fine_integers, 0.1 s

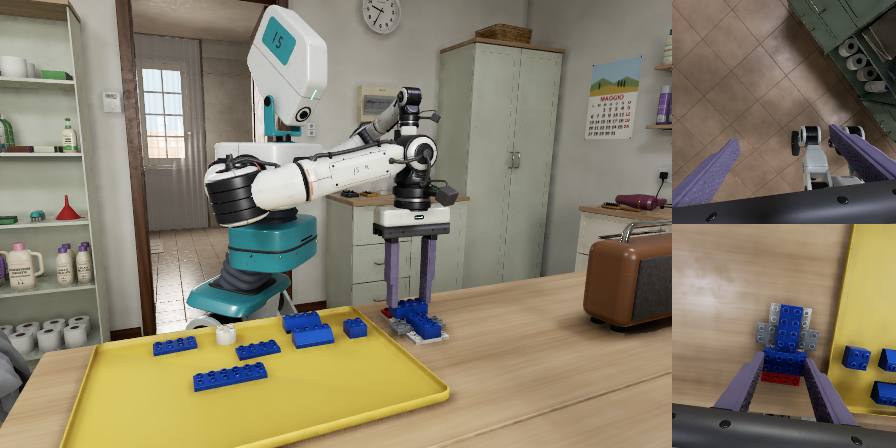R 475 -333 50, 0 0 -100, -78 -62 0, 57. L 368 301 218, 0 -1 -100, 15 -99 1, 128. Base. Camera 570 -1047 315, -31 93 -18, 95 31 1
47463,-33345,4975,-28298,13597,-49,5659,36788,30055,21750,31266,2395,13,12800,0,0,0

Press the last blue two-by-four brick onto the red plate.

47542,-33374,4732,-28299,13598,-44,4695,36791,30053,21750,31266,2396,12,12800,3,0,2
